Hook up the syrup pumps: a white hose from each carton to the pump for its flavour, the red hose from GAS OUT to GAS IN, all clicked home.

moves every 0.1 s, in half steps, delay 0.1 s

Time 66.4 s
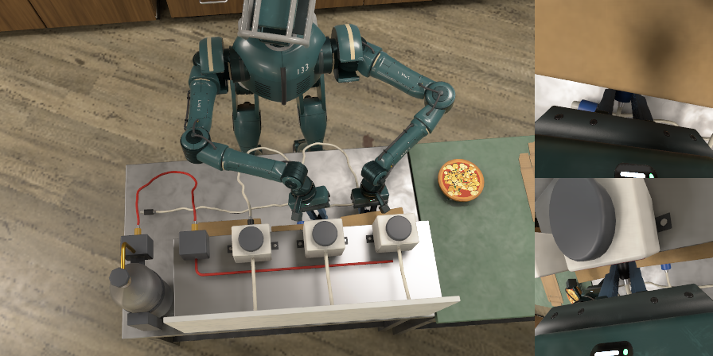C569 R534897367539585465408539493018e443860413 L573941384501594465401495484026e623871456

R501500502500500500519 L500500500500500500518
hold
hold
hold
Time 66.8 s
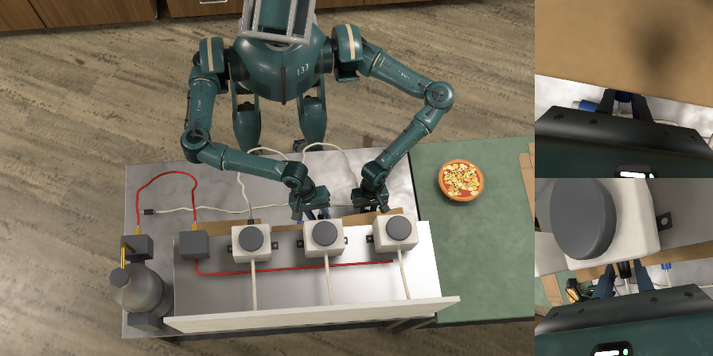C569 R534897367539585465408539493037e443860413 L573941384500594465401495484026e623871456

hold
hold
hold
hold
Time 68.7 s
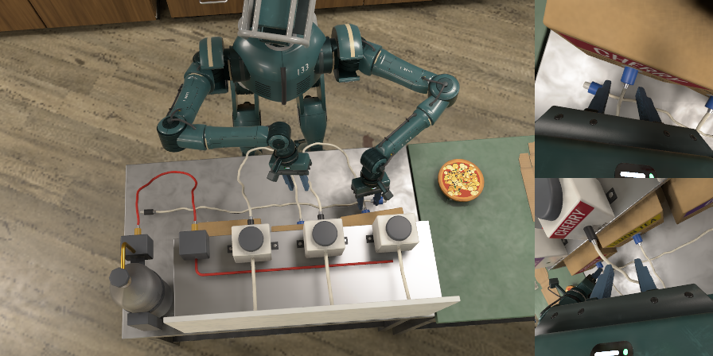C569 R514889395524589461408534521037e425849420 L574932391506594466405495470044e626868460

R419508583508534509500e458472528 L507490512499474498500
R414514574508536509500 L506490510502474499500
R410522567507536507500 L506490510502474499500e494488494
R406530560510534508500 L506490510501476497500e494486494
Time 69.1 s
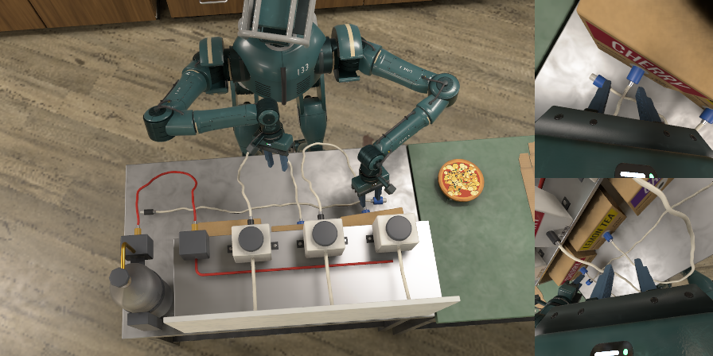C569 R497891411509591461415528545037e416844425 L576930393513594468412496453044e625866459

R402536551510534508500 L506490513501476497500
R400542540508536509500 L506490513500474500500
R403550529507536507500 L507490512500474500500
R404556517508536509500 L506490510502476499500
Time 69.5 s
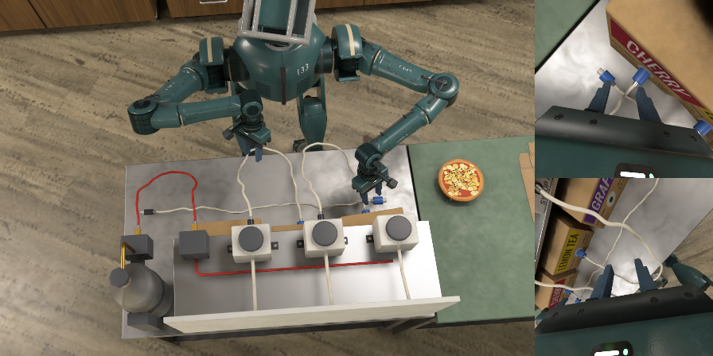C569 R476898420495593465427521565037e403848431 L577928396519594471422497437044e624865459

R406562504508536509500 L504490510502476499500
R407566494508536509500e439544535 L506492510501474497500
R408562491507534507500e440544544 L507492512499474498500
R406556492507534507500 L506492510500476500500
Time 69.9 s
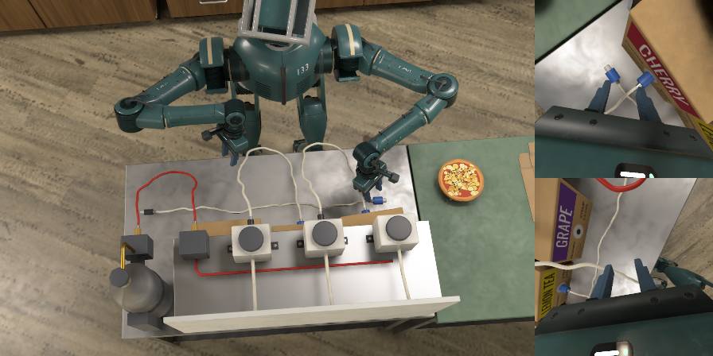C569 R457911421481594473446513583037e390858439 L579926398525594476435498424044e623864458

R401552500507534507500 L506494510502476499500
R398550509507534507500 L508498509501474497500
R394546518507534507500 L509502506501474497500
R393542524505534509500 L509506504500476500500
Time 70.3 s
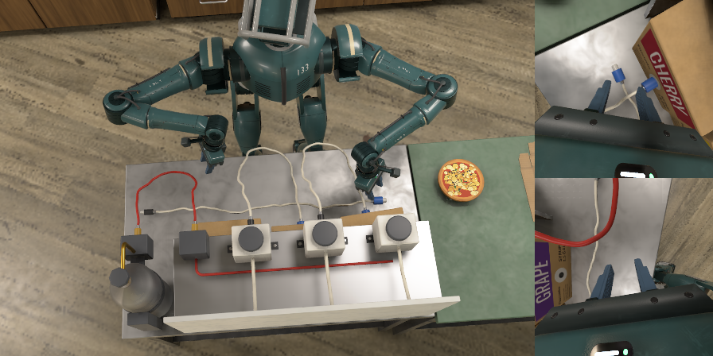C569 R436922421472594483467507594037e378868453 L580925400530593481450498414044e622863456

R395536525504530507500 L509510499500476500500e492496491
R403528518504526507500 L509514499502474499500
R413522500503520505500 L509516499501474497500
R424518479503516505500 L511516498499476498500
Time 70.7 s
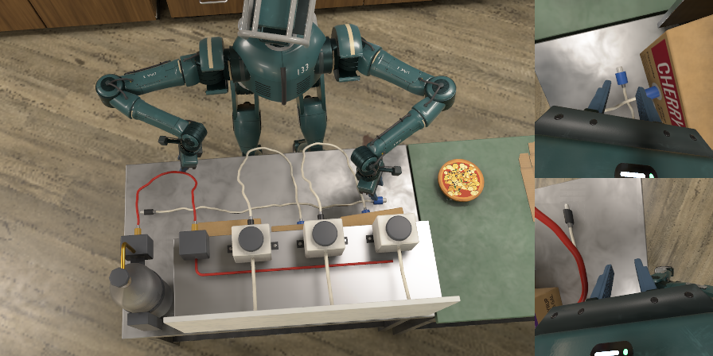C569 R415929425465593494487502599037e371876471 L582927400533593487466499406044e621863454

R433512457502510503500 L511516495500476500500
R441508435501506502500 L510514496502476499500
R450504411 L508514498502474499500
R454504399500502500500 L509516499499476498500
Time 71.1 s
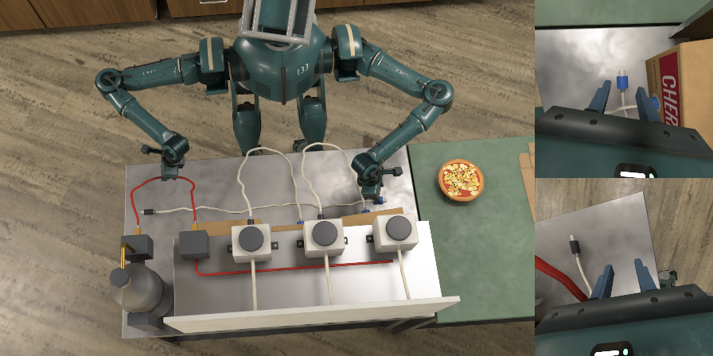C569 R401932415463593498494500600037e371876470 L584930399536593494483500401044e619865452

R458502401e519480444 L510516496500478500500
R463500413498502501500e518478449 L508514498500480500500
R470498429 L506510499500482500500
R480502449 L504508500501488497500
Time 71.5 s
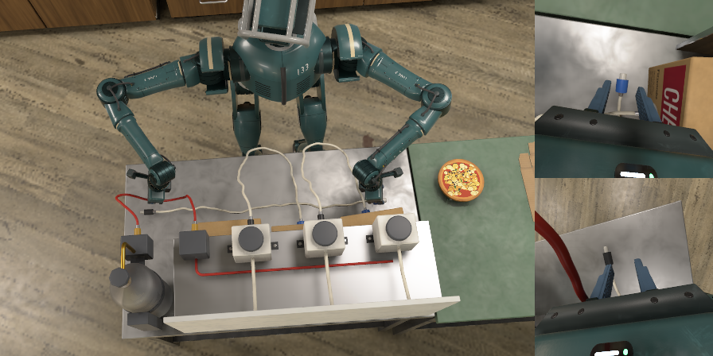C569 R393933395463593498495500600037e375872459 L586933399537593499499500400044e619866450

R489502467 L503506501502492499500
R493502481 L502504499500496500500
hold
L500500500
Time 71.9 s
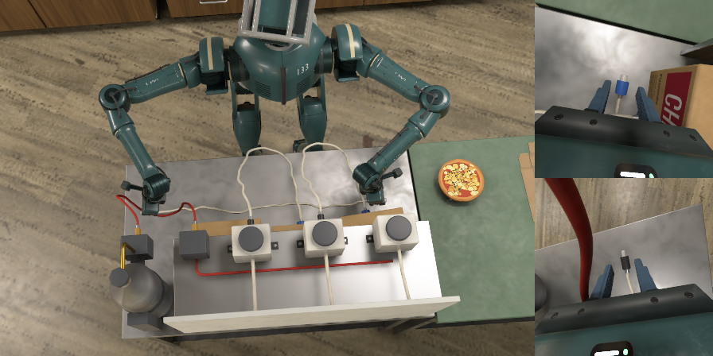C569 R390933389463593498495500600037e376872456 L586934398537593502505500400044e618867450

hold
hold
R500504500 L500506500
R500514500 L500514500
R498532501 L500528500500498500500
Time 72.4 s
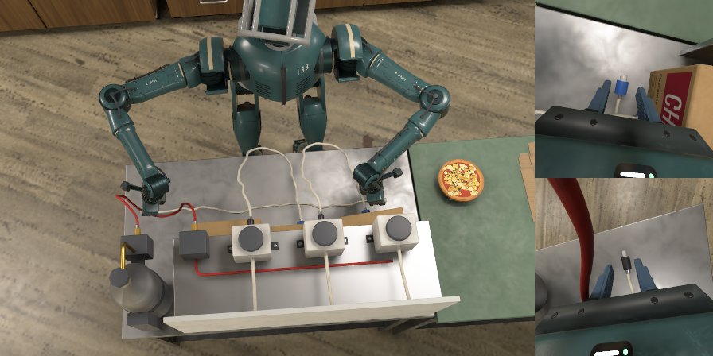C569 R390934389463593498495501600037e376872456 L586935398537593502505500400044e618867450

R497544499501502502500 L500540500
R497548499 L500546500
R498544501500502500500 L499544498e491512489
R499536503 L497536499
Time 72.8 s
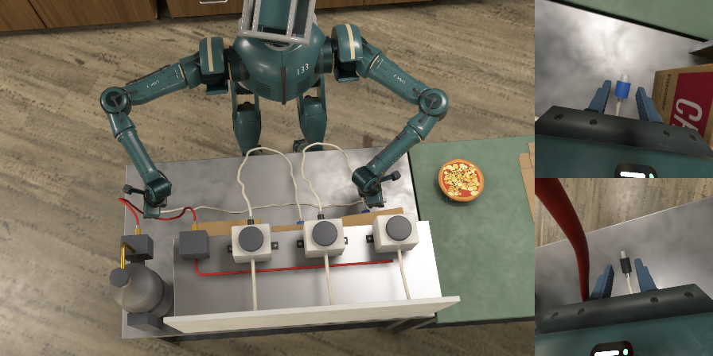C569 R390943389462593499496500600037e377874454 L586943398537593502506500400044e617871448

R498528501 L497524502
R500520500 L499516503
R500512500 L500510500
L500504500
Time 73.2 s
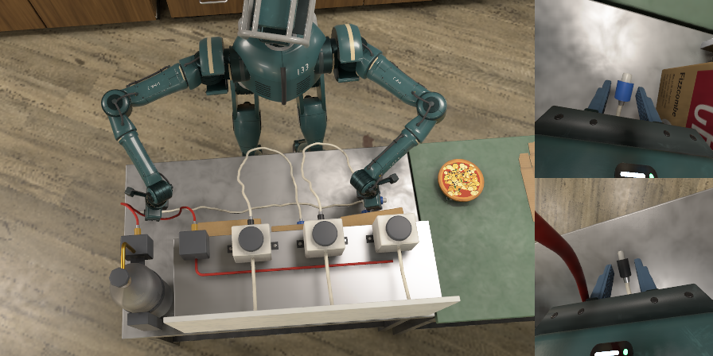C569 R390948389463593499497500600037e377875454 L586948399537593502506500400044e617872447

hold
R500500500500500500463 L500500500500500500460
L500500500500500500460
L500500500500500500460
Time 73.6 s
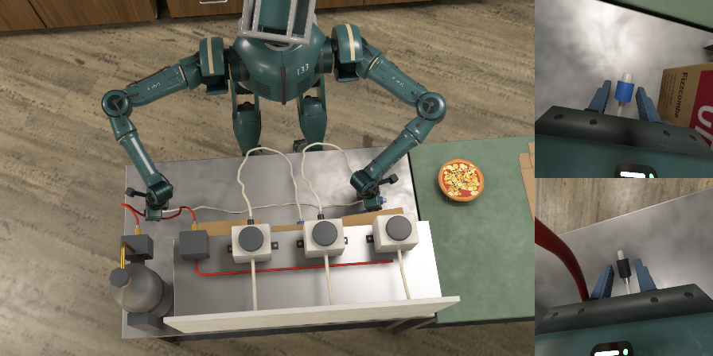C569 R390948389462593498497500600028e377875454 L586948399537593502505500400036e617872447

hold
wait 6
R499500498
hold
hold
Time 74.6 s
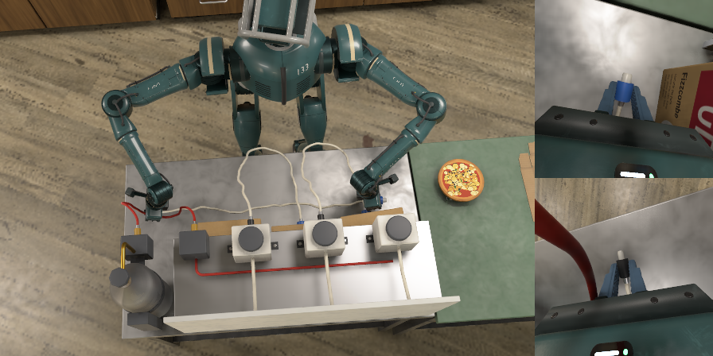C569 R390948389462593498496500600018e377875454 L586948399537593502506500400026e617872447

hold
R500496504 L502498508
R503490512 L504496518
R508482528500498500500 L510490531500504500500
R514476541499496498500 L516482544498508501500
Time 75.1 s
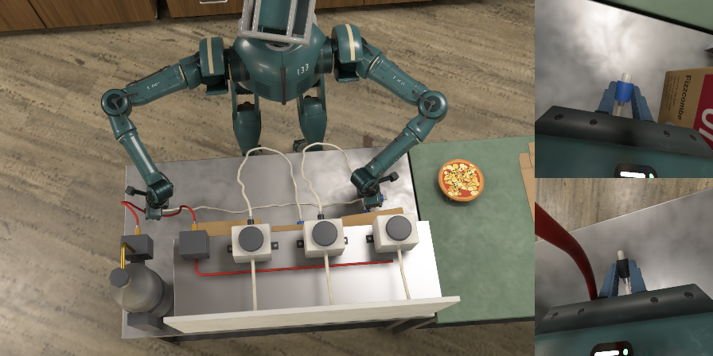C569 R391947392462593498496500600018e376875456 L587947402537593501504500400026e619872450

R521468557499496498500 L522472559498512501500
R527464570499494498500 L525464567497516502500
R532460582500494500500 L521450572498524504500
R533456588502492499500 L515436573496530505500
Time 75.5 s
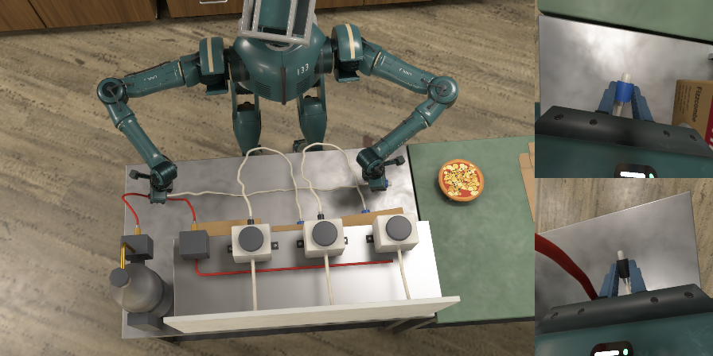C569 R395941403463593495492502600018e372876464 L591942413536593496495497400026e626871460

R533450583501492497500 L507424569496532505500
R530442575501490497500 L499414559494534506500
R528436560499486498500 L487408548496536505500
R526428545498484497500 L474406537496536505500e512484549
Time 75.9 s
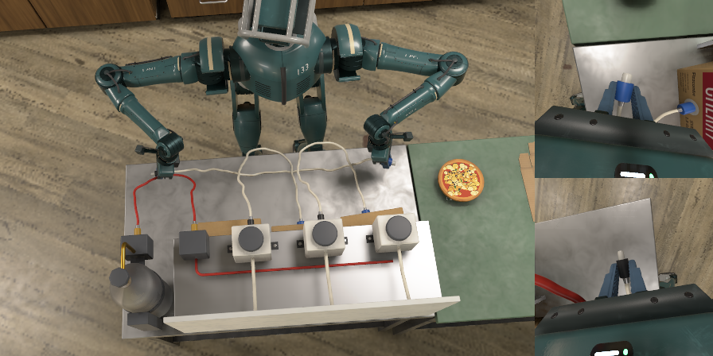C569 R402928421465593491484503599018e369878480 L591923428529594482468492406026e635869483

R524416527500482496500 L456408525496534505500e503470520
R524410516500480496500 L448414515496530505500
R518430506500484496500 L458434507498522504500
R510458501501490497500 L473458502499514503500
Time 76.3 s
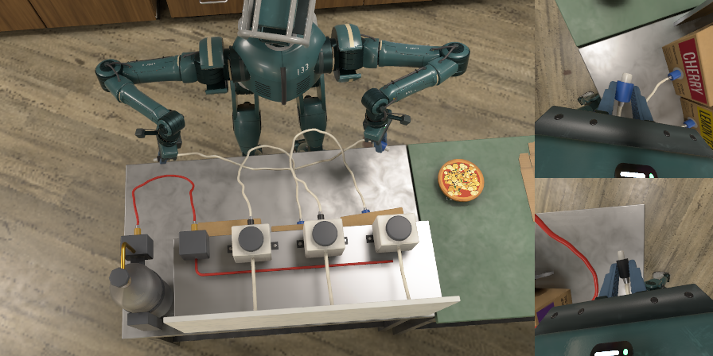C569 R406912425469594486473505596018e369878482 L583907432522594474451488414026e635864485

R506472499500494500500 L482472502499508503500
R506474499500494500500 L484474501499508503500
R506474499499494498500 L482474502499508503500
R503474498499494498500 L484474501499508503500
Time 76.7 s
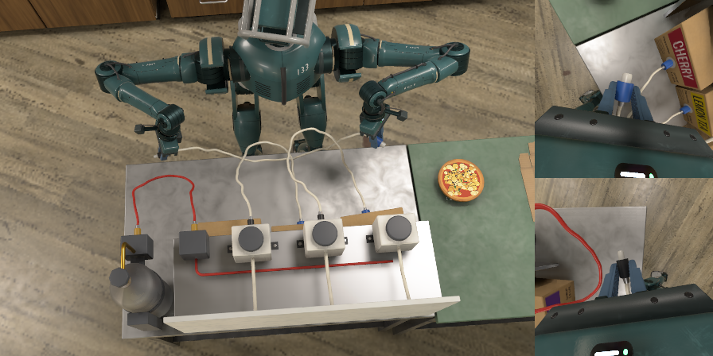C569 R408906425471594484467506594018e369877480 L578900432519594472445486418026e634860483

R504476500499494498500 L485474502499508503500
R504476500499494498500 L483474503498508501500
R504480500499494498500 L482474504498506501500
R503482498499494498500e501494494 L482474504498506501500
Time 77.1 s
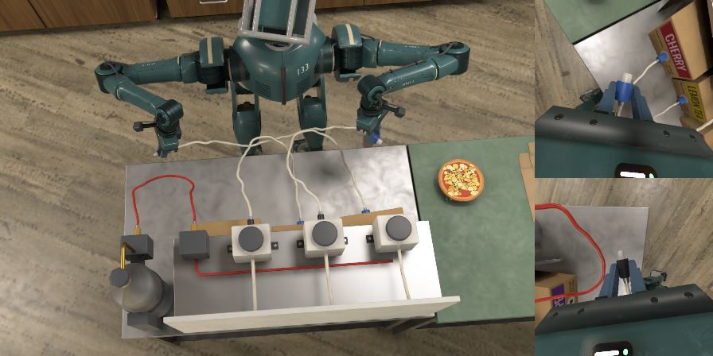C569 R409901425472594482463507593018e369876479 L575895433516594470440485421026e633857482

R503484498499494498500e500496496 L483472506499506503500
R503482498499492498500e501496497 L483472506499508503500
R502482499499492498500e503498501 L483474506498508501500
R503482501499492498500e501498502 L478472506498508501500
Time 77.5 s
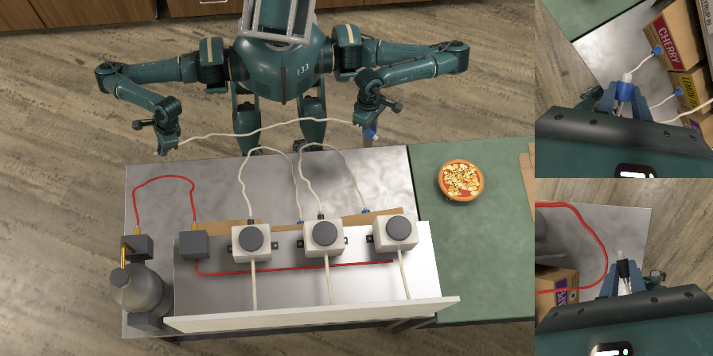C569 R409897424475595480459508591018e369875478 L571889434514594468437483425026e632854481

R502480499501490497500e501482509 L457458515498512501500e494488494
R500476496501486497500e500482512 L435442521498516504500e469446477
R498472492500480496500e499476517 L420444519499518503500e457432468
R498468489497476495500e500468526 L414454513499518503500e449430463
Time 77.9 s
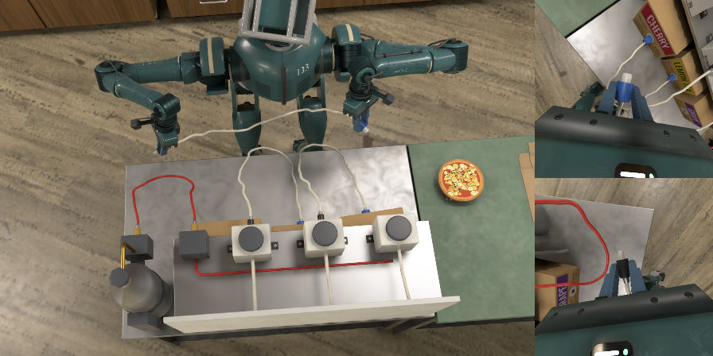C569 R409895425477595479455509589018e369874480 L559879438509593465429481432026e626844476

R499470487495472496500 L404474505498518504500
R496472486495472496500 L395488497496516505500
R496482490495476496500 L386498490498516504500
R496488493497482495500 L381500486498518504500
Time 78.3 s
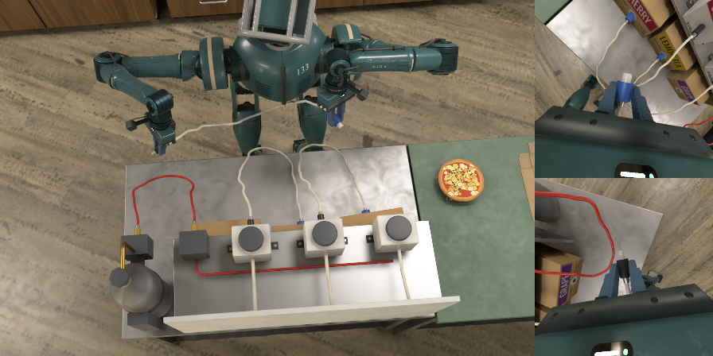C569 R409891422484595473441512579018e369869486 L538875437503593463422479441026e611832464

R496490493498484497500 L379500487496518505500
R498490492498484497500 L380502489496518505500e403462457
R498492492498482497500 L382504488496516505500
R496490493497482495500 L382506488496516505500
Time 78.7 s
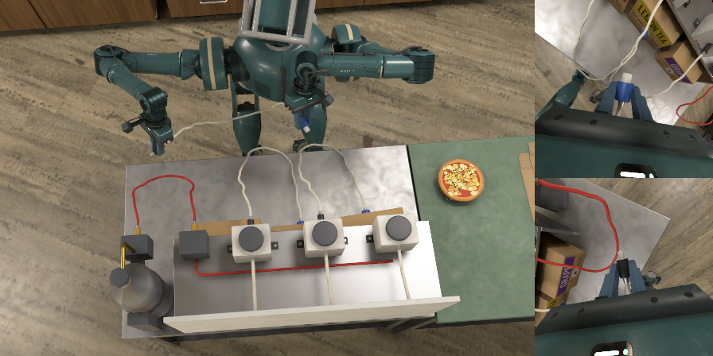C569 R408889421490595470432515571018e369868489 L513875435497592461416476452026e591823454

R496490493497484495500 L384506487496518505500
R498490492498484497500 L384504487498518504500
R496492490498484497500 L386502486498518504500
R495492491498482497500 L386504486496518505500e406500485
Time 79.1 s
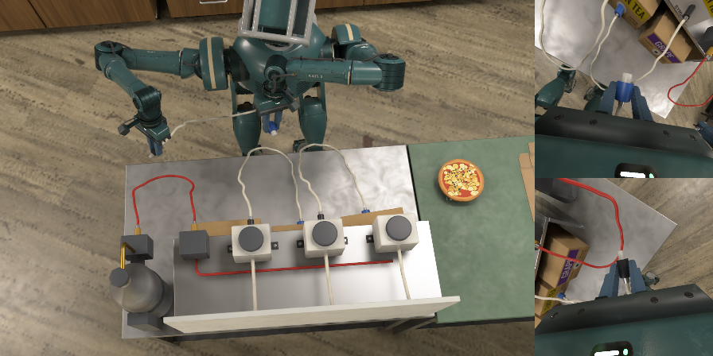C569 R407887419496594467424518562018e369867492 L489876432490591460411474463026e570822447

R496492493498484497500 L387506488496518505500e408504491
R499490494498484497500 L387508488496516505500e406510492
R496492490498484497500 L395518482498516504500e414520490
R494492487498484497500 L409528478496514505500
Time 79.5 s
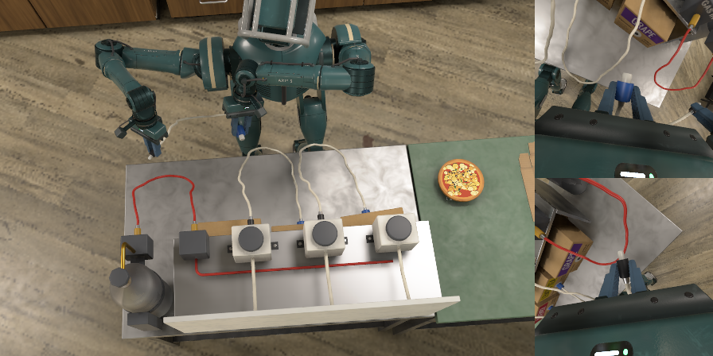C569 R407885418502594466417521552018e369867493 L466879430483590460408471474026e550824445

R495494484498486497500 L429542469496512505500
R496496482498486497500 L447554460497510502500
R494498478498488497500 L465568447498510501500
R491498475499488498500 L477578439499508503500
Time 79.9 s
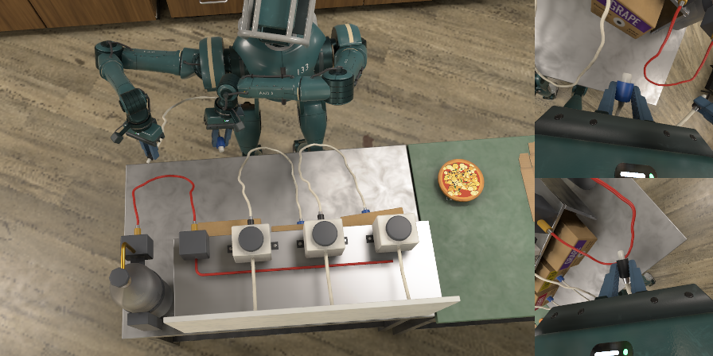C569 R405884414508593465413524543018e369868492 L454890422479589460406470482026e541832441

R493498474499490498500 L486586436498506504500e489546471
R494498475499490498500 L492592437497506502500e490546473
R494498475498490497500 L498594440498506501500e493550474
R494500475498488497500 L502594442498506501500
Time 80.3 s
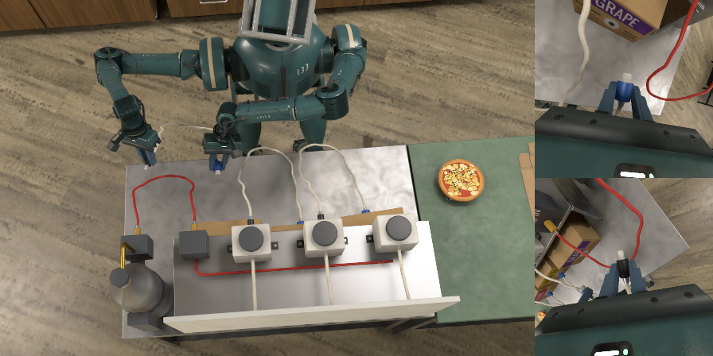C569 R404883409513593465410526536018e369870487 L452909409476588460406468487026e538842435

R495502473499488498500 L505594440498506501500
R493502474499490498500 L508594441498506501500
R494502475499490498500 L512592443e501556478
R495500477499490498500 L515584448501502502500e505562478
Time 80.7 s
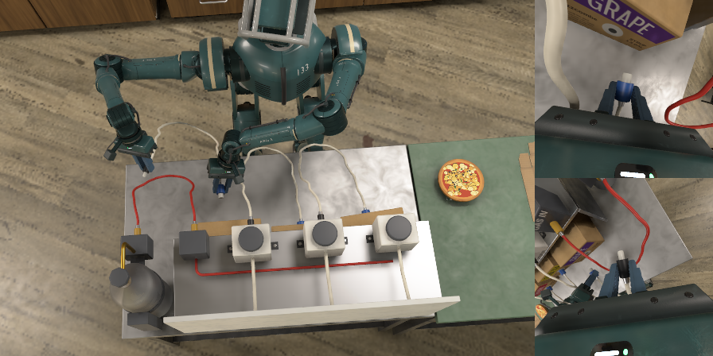C569 R403884403517592465408527528018e369872482 L454928397474588460406468490026e538854429

R497500480499492498500 L514566458500502500500e513564480
R497500483499494498500 L515550467500502500500
R496498490 L511532479
R497496495 L508520486
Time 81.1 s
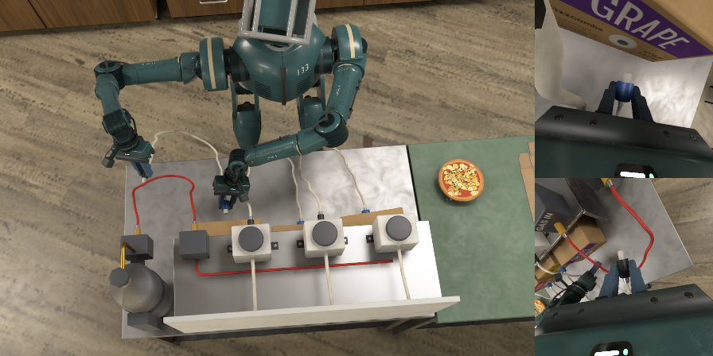C569 R402884400520592466407529524018e369874478 L456940390473588460406468492026e540865426

L506512494
R499500498500498500500
L500500500
hold
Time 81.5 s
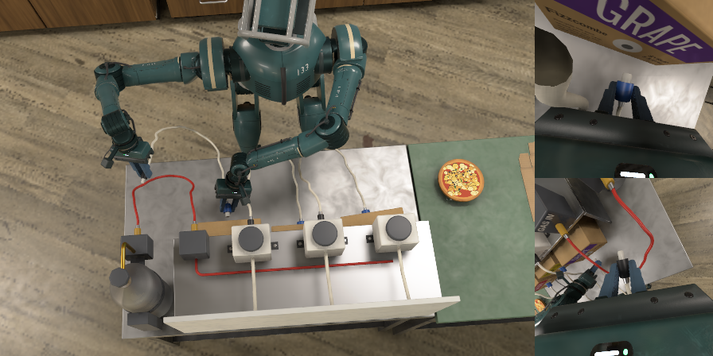C569 R402884399520592466407529523018e369874477 L457941389473588460406468492026e541866426

hold
hold
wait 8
L503500493
L506500487
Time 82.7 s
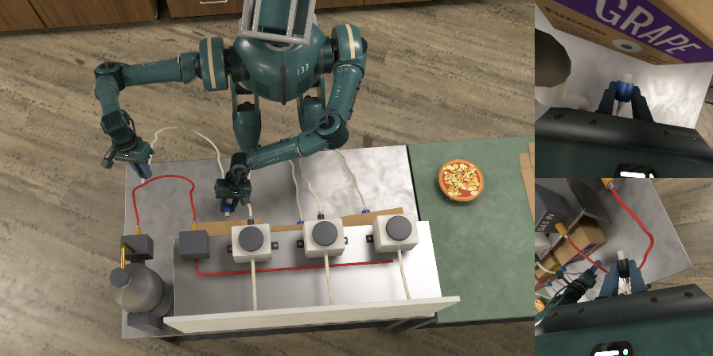C569 R402884399520592466407529523018e369874477 L457941389473588460406468492026e541866426

L511500477
L514500470
L516500469
L513500471
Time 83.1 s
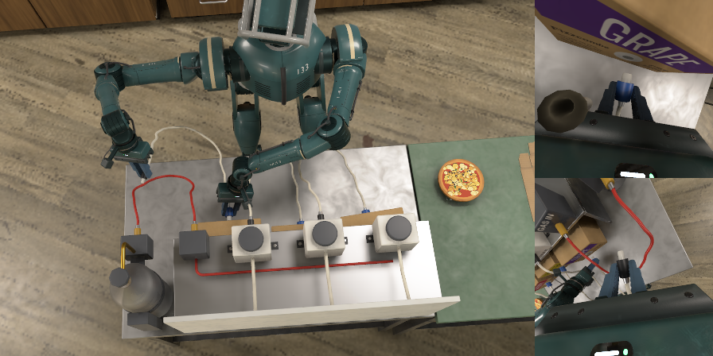C569 R402884399520592466407529523018e369874477 L459941384473588460406468492026e543867425

L508498479
L503498489
hold
hold
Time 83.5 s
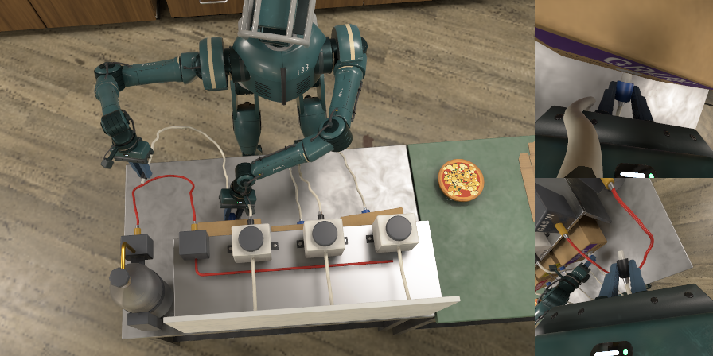C569 R402884399520592466407529523018e369874477 L461941381473588460406467492026e543868425

L500498500500502500500
hold
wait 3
L499500498
L499502498
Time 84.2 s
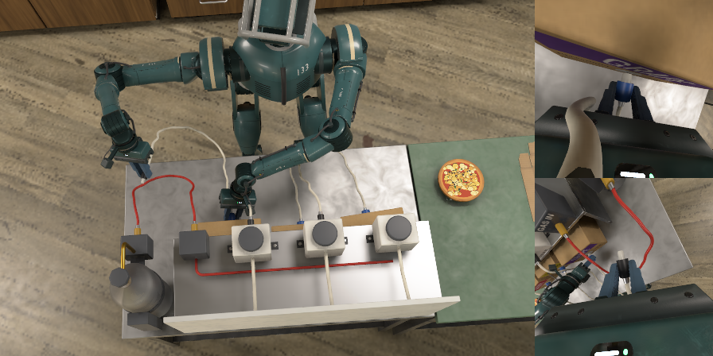C569 R402884399520592466407529523018e369874477 L461941381473588460406467492026e543868425

L500502496
L502500492
L501500486
L502500480
